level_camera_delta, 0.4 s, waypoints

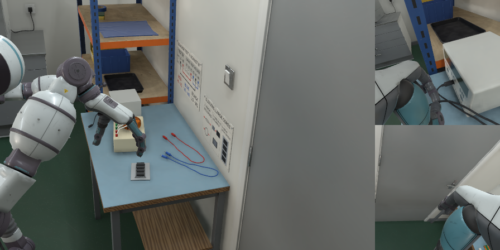R -179 671 1087, 0 100 0, 97 0 -24, 119, tips 21 -14 152, 30 130 154, 6 130 154. L -441 1110 2139, 36 93 2, 34 -11 -93, 0, tips 25 -48 133, 29 -65 135, 9 -56 78. Base. Camera 1974, 2 48 88, 100 -4 0

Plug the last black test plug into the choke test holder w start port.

R500500500t500500500m500500500 L483515516501500500501t500493497i501507497m500501500 B500500500
